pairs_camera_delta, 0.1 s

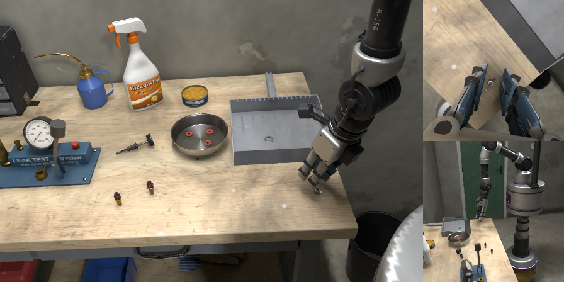R 227 69 826, -11 57 81, 81 -42 41, 30. Camera 657, -7 -76 -65

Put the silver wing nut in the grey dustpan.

position x=+1 y=+14 z=+12 rotation rx=+0.1 ry=+0.0 rz=+0.0
